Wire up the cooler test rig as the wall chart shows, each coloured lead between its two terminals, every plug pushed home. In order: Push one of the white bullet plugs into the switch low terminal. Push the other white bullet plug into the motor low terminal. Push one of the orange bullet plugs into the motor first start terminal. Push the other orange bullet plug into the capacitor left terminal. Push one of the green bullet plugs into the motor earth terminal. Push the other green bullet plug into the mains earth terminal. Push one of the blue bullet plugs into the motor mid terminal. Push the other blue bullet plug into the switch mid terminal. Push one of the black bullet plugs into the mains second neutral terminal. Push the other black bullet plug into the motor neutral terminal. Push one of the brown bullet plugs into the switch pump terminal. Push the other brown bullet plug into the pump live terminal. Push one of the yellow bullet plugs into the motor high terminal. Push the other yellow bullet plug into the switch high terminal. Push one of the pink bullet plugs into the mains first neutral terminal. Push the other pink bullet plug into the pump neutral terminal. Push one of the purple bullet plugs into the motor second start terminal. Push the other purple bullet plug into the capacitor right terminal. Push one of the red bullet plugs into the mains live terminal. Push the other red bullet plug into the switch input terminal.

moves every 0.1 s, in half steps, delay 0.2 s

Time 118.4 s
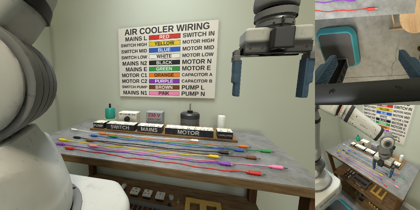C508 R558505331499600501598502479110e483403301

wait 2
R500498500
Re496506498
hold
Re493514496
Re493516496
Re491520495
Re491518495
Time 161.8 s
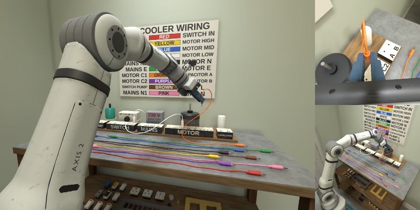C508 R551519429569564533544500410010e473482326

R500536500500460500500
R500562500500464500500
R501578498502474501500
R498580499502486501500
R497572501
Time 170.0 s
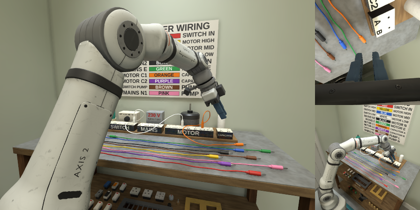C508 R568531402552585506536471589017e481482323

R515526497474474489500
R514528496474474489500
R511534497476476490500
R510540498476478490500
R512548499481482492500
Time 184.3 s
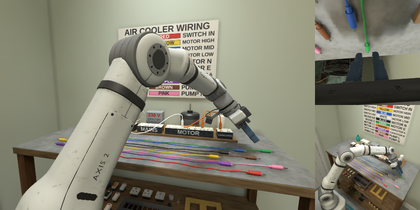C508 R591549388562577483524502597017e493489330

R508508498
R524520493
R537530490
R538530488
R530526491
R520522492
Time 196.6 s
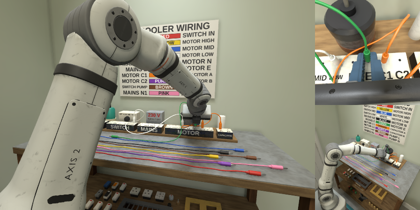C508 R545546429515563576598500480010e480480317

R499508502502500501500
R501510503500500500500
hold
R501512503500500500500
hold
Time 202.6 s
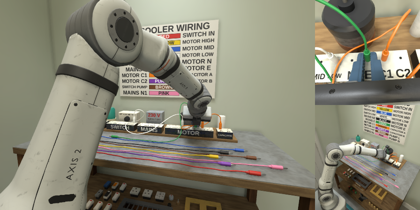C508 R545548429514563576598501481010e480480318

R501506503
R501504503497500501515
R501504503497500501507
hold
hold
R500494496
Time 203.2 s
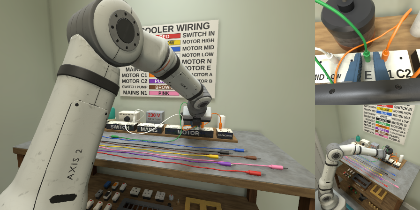C508 R545548429514564576598501480017e480480318

R497480485
R494464469
R489446456499502502500
R489436449497504505500
R489428449492510514500
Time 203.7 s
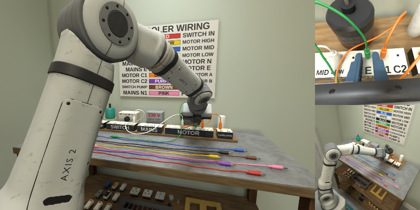C508 R544543425514564575598501480017e479479315

R490430454486518522500
R485438465481524526500
R476450473481524528500
R462464482482524529500
R451476490483524527500
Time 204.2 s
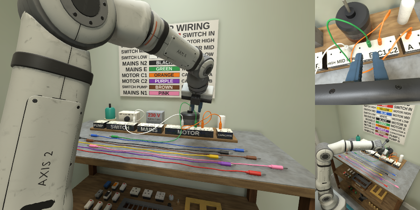C508 R541526414513573567593514466017e472476307

R441486496483524527500
R438494501482522529500
R437502503482522529500
R436506505481522526500
R435506506483524527500
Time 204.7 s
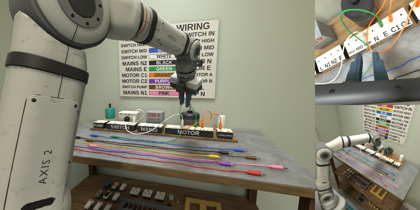C508 R527521412506585552578529445017e470476307

R437506507482524529500
R437508507482522529500
R435508506482522529500
R435506506483522527500
R434506506483522527500
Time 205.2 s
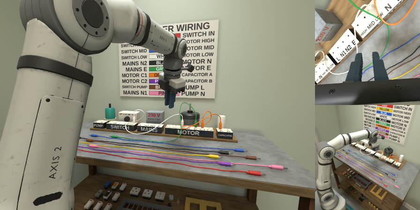C508 R511523414493592538557535425017e470476312

R435506506483524527500
R435504506482524529500
R435504506482522529500
R435506506483522527500
R435504506483522527500
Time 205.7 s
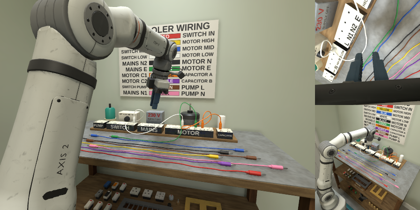C508 R494524416477594527531533411017e469478316

R434504508485524528500
R438508510482524529500
R439514508482522529500
R442522508482522529500
R444528507485524528500
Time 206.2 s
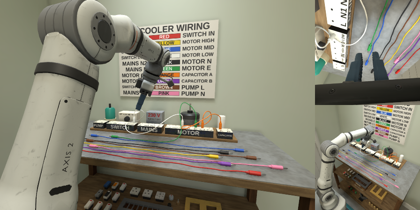C508 R477525418459589519504523403017e469479321

R449538507483524527500
R454550505483522527500
R462566507486518522500
R470576505491514518500
R478574504494508511500
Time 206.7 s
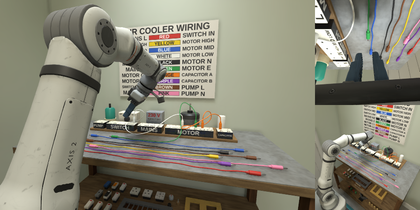C508 R464535420442580516481506402017e469480323

R486560501
R493534501
hold
R500500500
R500500500
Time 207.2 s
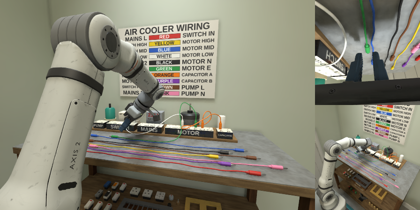C508 R460550421438577517476501403017e469481327

R497502501
R484510505
R469520511502502501500
R463528514
R466526509
R474522507
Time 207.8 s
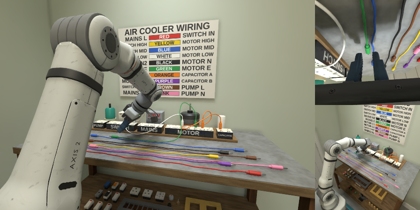C508 R457552422438577517475502403017e468481327

R484516505
R494510508
R500504509
R503500511
R503500511
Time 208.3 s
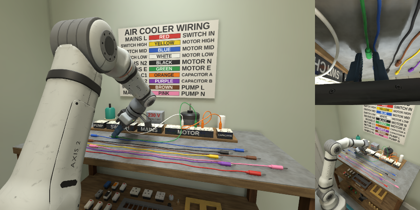C508 R451557425438577518475502403017e467482330

R503504506
R503508504
hold
hold
hold
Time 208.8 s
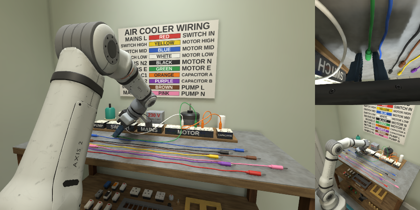C508 R452558427438577518475502403017e468483332

R498500499500500500483
hold
hold
hold
hold
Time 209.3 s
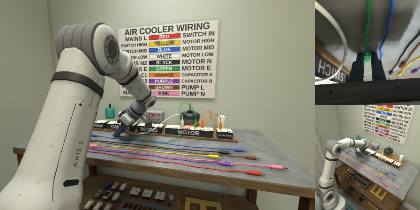C508 R452559427438577518475502403011e468483332

hold
R501472498501500498500
R503444499504500497500
R504418502514500496500
R505414507521500495500
R509416509531500494500
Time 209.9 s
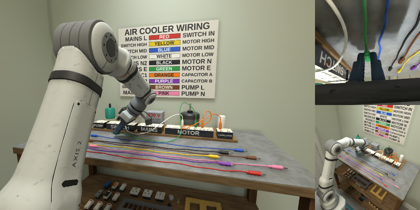C508 R452553427439577519475503403010e467482330

R511424513536500492500
R518432514540500489500
R521436516540500489500
R526440516537500490500
R529442518537500490500
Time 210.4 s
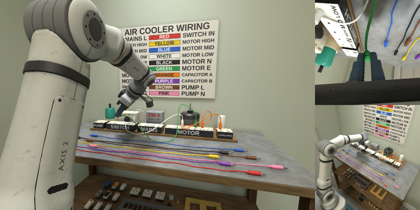C508 R455533429444573539476530408010e465478318

R535452516539500491500
R538462513540500489500
R541474513538500488500
R541482513535500485500
R543494514534500479500
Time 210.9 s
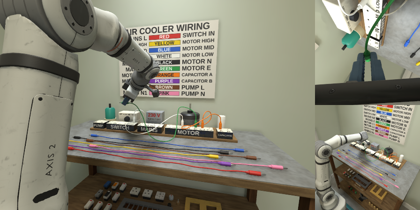C508 R463520433450561562480561424010e464475310

R539498512531498476500
R536500510527498471500
R534500509523498469500
R532500508518496466500
R531500505514494465500
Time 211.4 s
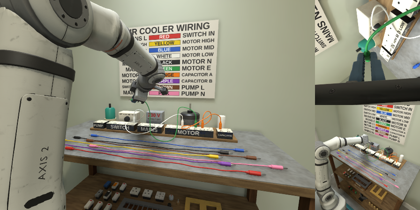C508 R473518435459549577495583444010e464475306

R531498505511494463500
R530498503507496461500
R532498503503496461500
R533498502498496461500
R533500502496498461500
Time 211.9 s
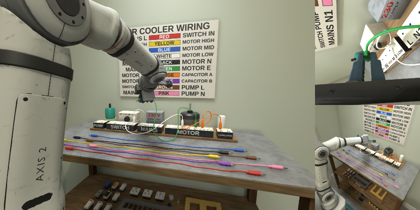C508 R481518437471551581525586455010e463475305

R533500502493500462500
R533498502490500463500
R535500503488500462500
R533500502489502460500
R532500503491504461500
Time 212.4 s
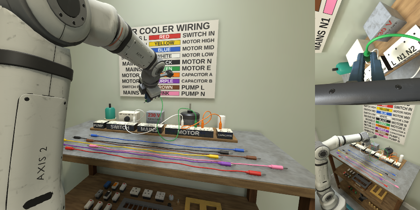C508 R489518437488561578553570453010e463475306

R529500502490506463500
R529500502487510464500
R523498503487512464500
R522498505489514465500
R520500506487514464500
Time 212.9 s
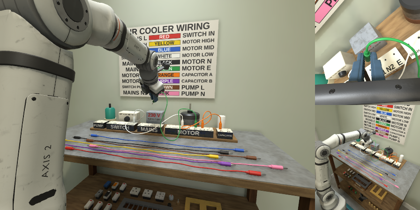C508 R497519438513569572571544445010e463475308

R518500505487514466500
R516504504487516466500
R514510503487520468500
R510536503489524474500
R507564504490526481500
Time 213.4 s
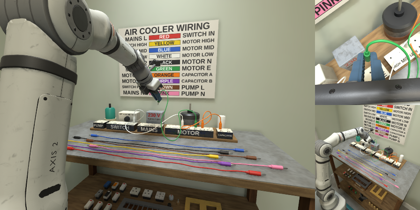C508 R502519439543567560572515432010e461476314

R504582502494518490500
R500582500497510496500
R499568497
R500554500
R500530500
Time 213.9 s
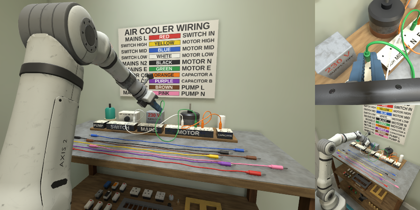C508 R503534440561564547561500420010e460479323

hold
hold
hold
R501500498
R500502496
R500506496
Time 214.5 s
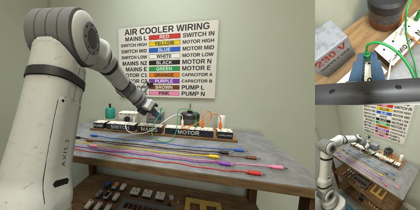C508 R503542440561564546560500420010e460479324

R499510497
R501512498
R500512500
R500510500
R498512499
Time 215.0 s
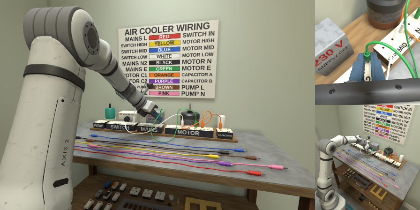C508 R503544439561564547560500420010e460479324

R499514497
R501516498
R501514498
R501516498
R501520498
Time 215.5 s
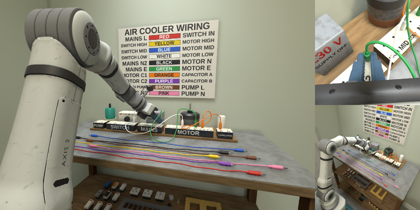C508 R503546440562563547561501420010e460480325

R501524498
R499524497
R499524497
R500500500500500500500
R500502500496500503500
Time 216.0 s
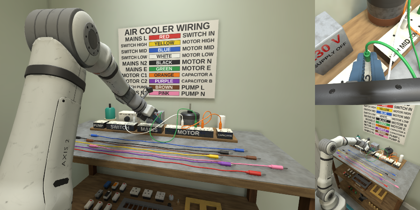C508 R503547440562562548561501421010e460480325

hold
hold
hold
hold
R499500497497502501500
R499498497
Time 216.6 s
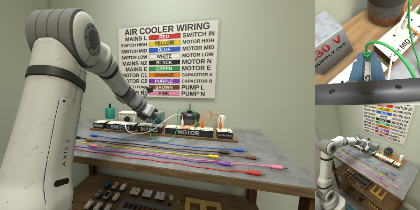C508 R503547440562563547561500421010e460480325

hold
R499498497499500502500
hold
hold
R500498500500500500500
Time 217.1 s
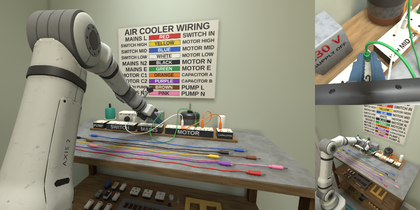C508 R503547440561564546560500420010e460480326

hold
hold
hold
R500498500500500500514
R500498500500500500507
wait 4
R499500497
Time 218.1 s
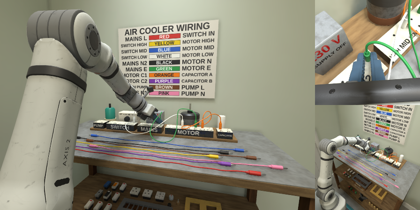C508 R503547440561564546560500420014e460480326

R491488491
R478472482
R465452472498498499500
R458438469496496498500
R458430469488490498500
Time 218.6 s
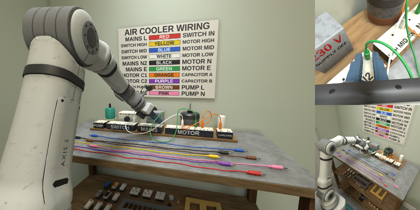C508 R501545438561564546560500420017e460479323

R463430471479480498500
R476436476473474495500
R490446476472474494500
R509460475469474495500
R524470472469474495500
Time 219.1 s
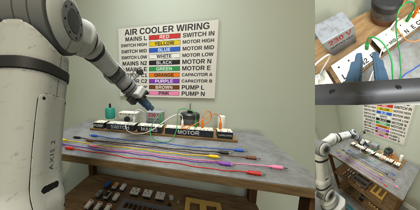C508 R492528430557568545570489429017e457476313

R537482470472474494500
R540492471472474494500
R545498474471474496500
R547502475471474496500
R547506475472474494500
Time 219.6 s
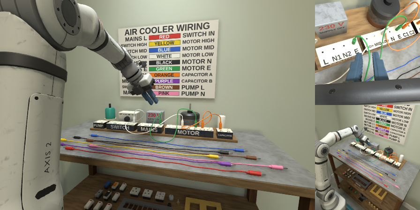C508 R498521423551577539583469453017e459475309

R547504475472474494500
R547504475470472493500
R548506473470472493500
R548506473472474494500
R550504474472474494500
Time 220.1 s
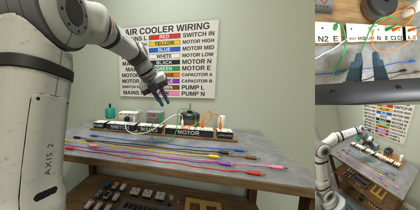C508 R510522416546584530589457484017e462475310

R547504475471474496500
R547504475471474496500
R550504474472474494500
R550506474470474493500
R548504473470474493500
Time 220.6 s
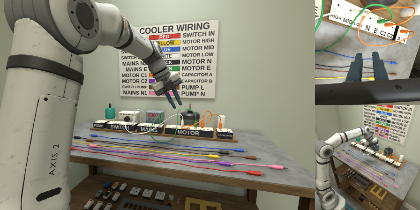C508 R523523410544588518587453517017e465476313

R548504473472474494500
R550502474472474494500
R550502474472474494500
R550504474472474494500
R548506473472474494500
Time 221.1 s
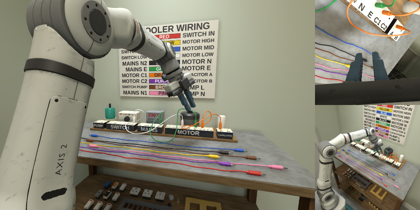C508 R536523403546588506576457548017e469477316

R548504473470474493500
R549506476470474493500
R549510476472474494500
R549516476472474494500
R546520477472474494500
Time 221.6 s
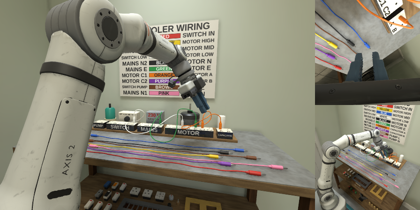C508 R549525397551586494559470574017e473479319

R543526478472474494500
R540536480472472494500
R538546484472474494500
R534562487475478496500
R528574490480482496500
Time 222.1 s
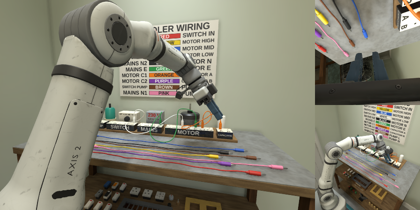C508 R561531391557581486538489592017e477480321

R520574492488488498500
R514562496
R508538498
R503516499
hold
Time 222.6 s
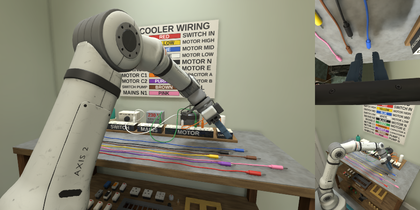C508 R567548389561577482525503597017e480482324

hold
hold
R517510498
R534522495
R542530493
R536528492501500498500
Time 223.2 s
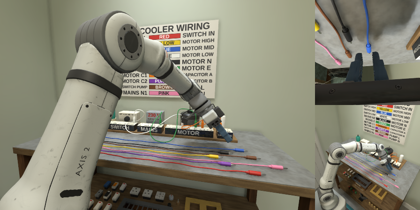C508 R569550389561577482525502597017e481483325

R526526493
R516522495
R508514498
R503510499
hold
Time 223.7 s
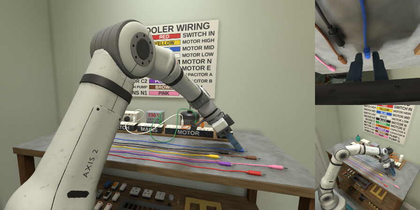C508 R577557387562577482525502597017e486485327

R497502501
hold
R500500500500500500483
hold
hold
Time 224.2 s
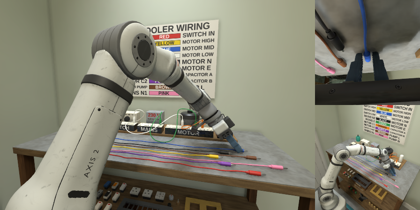C508 R577559387562577482525502597017e486485327

hold
hold
hold
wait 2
R500472500502500501500
R500442500504500500500
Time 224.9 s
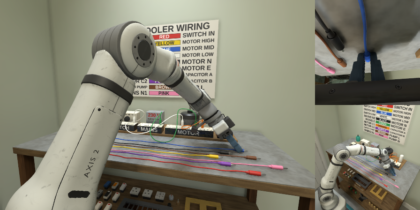C508 R577559387562577482525502597010e486485327

R498416504514500496500
R497410510523500494500
R495414518532500492500
R494424524537500490500
R489434533538500488500
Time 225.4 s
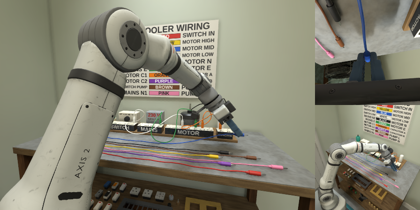C508 R577542389564577491525490596010e483482322

R483436536540500489500
R478440541539500491500
R476442541539500491500
R470452543540498489500
R463464544540498489500
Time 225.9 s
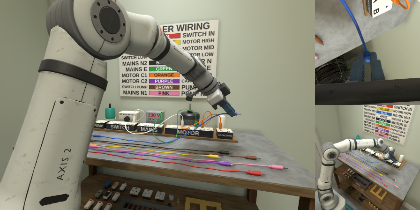C508 R573525397570569516523456587010e476478314

R459476544539500491500
R459486544539500496500
R459492544539500503500
R461498540538502509500
R464500538537504515500
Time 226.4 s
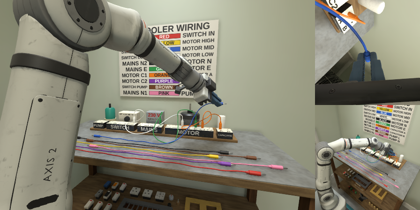C508 R563518408575555538519427566010e469476309

R466500534536504517500
R466498530533504522500
R467500528530504525500
R466498525526506527500
R465500527524506531500
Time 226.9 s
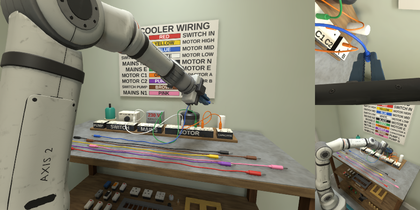C508 R554518417568551552534415540010e467475308

R464500526521504534500
R462500525517502536500
R462498525514500537500
R460498524512500538500
R462500525511500540500
